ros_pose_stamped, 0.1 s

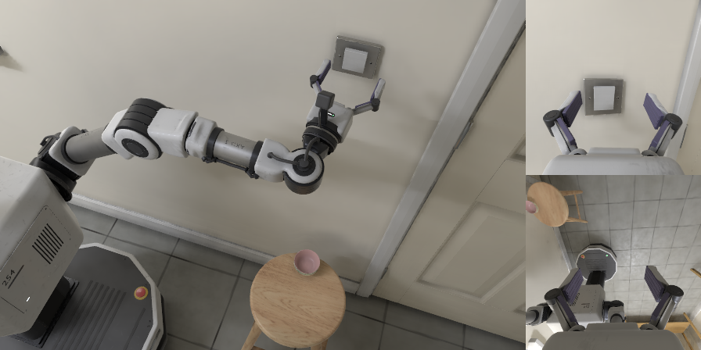R 564 -248 1138, 0 0 -100, 0 -100 0, 96. L 709 433 1216, 16 95 26, 99 -17 0, 96. Camera 755 -226 1844, -18 52 -84, 95 32 0
right_pose: {position: {x: 0.5638, y: -0.2483, z: 1.1377}, orientation: {x: -1.000, y: 0.000, z: 0.001, w: 0.000}}
right_gripper: {position: 0.0960}
left_pose: {position: {x: 0.7092, y: 0.4325, z: 1.2158}, orientation: {x: -0.463, y: -0.392, z: -0.609, w: 0.511}}
left_gripper: {position: 0.0960}

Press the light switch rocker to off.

right_pose: {position: {x: 0.5638, y: -0.2483, z: 1.1376}, orientation: {x: -1.000, y: 0.000, z: 0.001, w: 0.000}}
left_pose: {position: {x: 0.7087, y: 0.4446, z: 1.2176}, orientation: {x: -0.463, y: -0.392, z: -0.609, w: 0.511}}
left_gripper: {position: 0.0568}
